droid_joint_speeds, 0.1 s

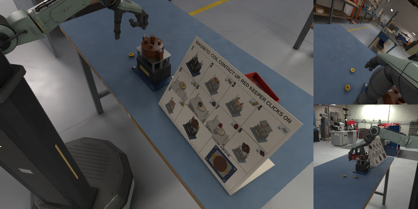R joints 43 -11 115 0 -67 -1, 402 -270 153, -1 0 -100, 74 -67 -1, 108, tips 20 -8 149, 31 120 150, 8 120 150, -13 48 79. Torso joints 830. Base. Camera -461 -545 738, 63 12 -77, 17 -99 -2

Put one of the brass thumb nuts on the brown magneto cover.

[-0.11, -0.02, -0.50, -0.03, 0.51, 0.05, 0.06, 0.000, 0.000, 0.000, 0.000, 0.000, 0.000, 0.000, 0.000, 0.000, 0.000, 0.000, 0.000, 0.000, 0.000, 0.000, 0.00]
